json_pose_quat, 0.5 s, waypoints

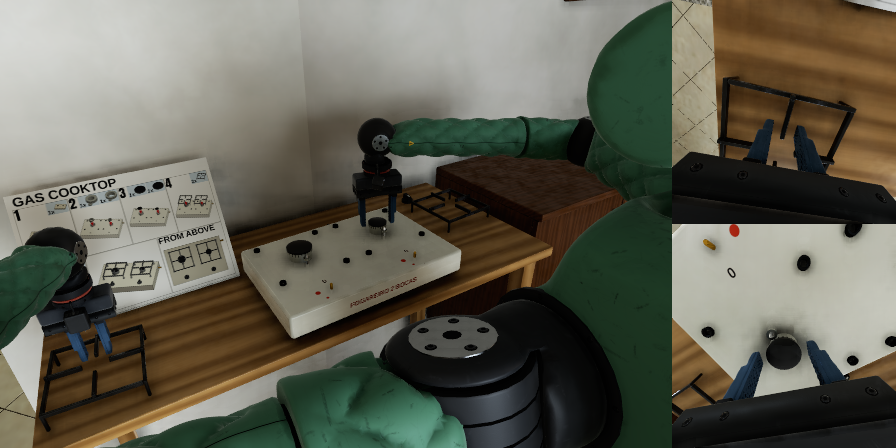R 728 18 904, -1 0 -100, 19 98 0, 62. L 585 661 847, 0 0 -100, 7 -100 0, 30. Camera -139 432 1408, 83 -29 -47, -35 -93 -5
{"right": {"position": [0.728, 0.018, 0.904], "rotation": [0.002, -0.094, -0.996, 0.001], "gripper": 0.062}, "left": {"position": [0.585, 0.661, 0.847], "rotation": [0.001, 0.999, 0.034, -0.002], "gripper": 0.030}}

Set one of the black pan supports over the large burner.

{"right": {"position": [0.735, -0.015, 0.937], "rotation": [0.003, -0.078, -0.997, 0.003]}, "left": {"position": [0.584, 0.661, 0.846], "rotation": [0.001, 0.999, 0.034, -0.001], "gripper": 0.000}}
